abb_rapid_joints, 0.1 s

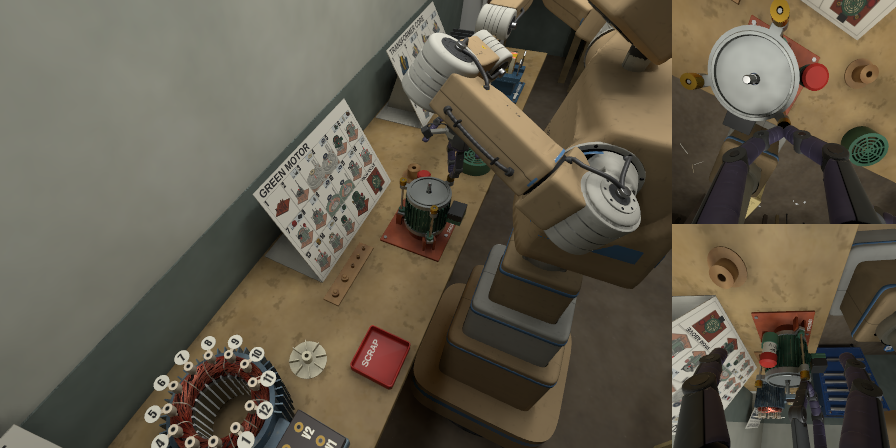R joints 108 45 -112 131 -42 2 1, 312 -117 181, 5 54 -84, -100 9 0, 126, tips 0 -75 146, 0 74 147. L joints 116 -13 -102 100 -68 21 -36, 277 -12 187, 0 0 -100, 50 -86 0, 0, tips 0 7 146, 0 -7 147. Torso joints 542. Base. Camera 124 745 862, 38 -54 -76, -87 -48 -9
T_ROB_R: MoveAbsJ [107.5,45.0,-112.2,131.1,-41.8,2.4,0.8], vmax, fine, tool0;
T_ROB_R: g_MoveTo 126.1;
T_ROB_R: Set_thumb [0.0,-74.8,145.8];
T_ROB_R: Set_index [0.0,74.1,146.7];
T_ROB_L: MoveAbsJ [115.7,-12.5,-101.7,100.3,-68.5,20.6,-35.6], vmax, fine, tool0;
T_ROB_L: g_MoveTo 0.0;
T_ROB_L: Set_thumb [0.0,7.1,146.0];
T_ROB_L: Set_index [0.0,-7.0,146.9];
Set_torso [542.1];
Set_base [0.0,0.0,0.0];

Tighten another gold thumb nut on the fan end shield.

T_ROB_R: g_MoveTo 125.5;
T_ROB_R: Set_thumb [0.0,-74.7,145.8];
T_ROB_R: Set_index [0.0,73.6,146.8];
T_ROB_L: MoveAbsJ [115.5,-12.5,-102.0,100.3,-68.4,20.4,-35.7], vmax, fine, tool0;
T_ROB_L: Set_thumb [0.0,3.1,144.3];
T_ROB_L: Set_index [0.0,-0.9,144.1];
Set_base [0.0,-0.1,0.0];
